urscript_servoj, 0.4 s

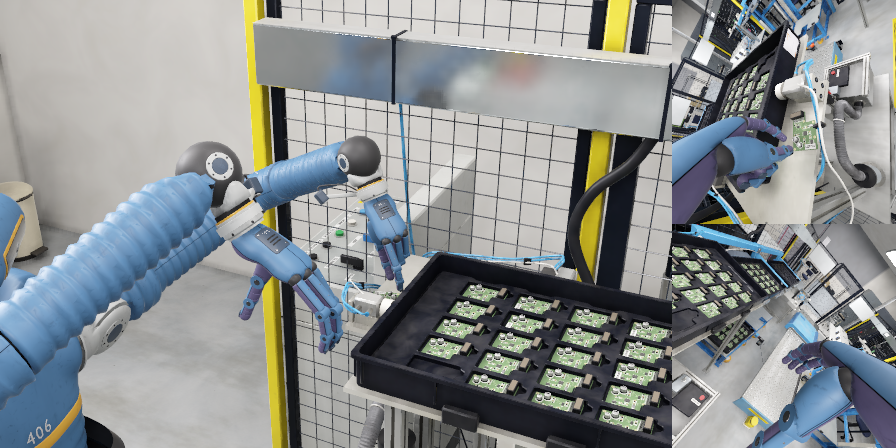R joints 131 23 -83 91 -88 98 -112, 633 24 253, 0 0 -100, 100 0 0, 116, tips 15 -27 139, 23 111 142, 6 111 142, -11 111 137. L joints -21 96 54 110 103 -86 -13, 536 578 44, 2 22 -98, -80 58 12, 0, tips 24 -73 136, 23 -106 142, 7 -34 81, -9 -31 70. Torso joints 375. Camera 1153 -809 885, -42 79 -44, 89 46 -2
servoj([2.2840, 0.4081, -1.4527, 1.5796, -1.5352, 1.7021, -1.9634]) # right
rq_move(0) # right
set_thumb([0.015, -0.027, 0.139]) # right
set_index([0.023, 0.111, 0.142]) # right
set_middle([0.006, 0.111, 0.142]) # right
set_ring([-0.011, 0.111, 0.137]) # right
servoj([-0.3626, 1.6716, 0.9458, 1.9165, 1.7945, -1.4951, -0.2318]) # left
rq_move(255) # left
set_thumb([0.024, -0.073, 0.136]) # left
set_index([0.023, -0.106, 0.142]) # left
set_middle([0.007, -0.034, 0.081]) # left
set_ring([-0.009, -0.031, 0.070]) # left
set_torso([0.375])

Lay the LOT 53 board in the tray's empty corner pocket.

servoj([2.2841, 0.4073, -1.4528, 1.5791, -1.5352, 1.7023, -1.9632]) # right
servoj([-0.3786, 1.6437, 0.9451, 1.8661, 1.9825, -1.3816, -0.4916]) # left
set_thumb([0.024, -0.072, 0.137]) # left
set_middle([0.007, -0.035, 0.081]) # left
